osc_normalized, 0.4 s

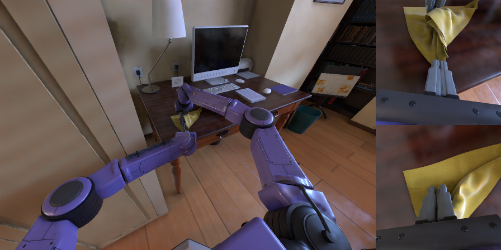R 718 -297 40, 41 -7 -91, -19 -98 0, 7. L 573 -255 20, 74 -39 -55, -47 -88 0, 2. Camera 126 -38 503, 68 -34 -65, -45 -89 0

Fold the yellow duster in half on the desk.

[0.005, -0.002, 0.001, 0.000, 0.000, 0.000, 0.89, 0.000, 0.000, 0.000, 0.000, 0.000, 0.000, 1.00]
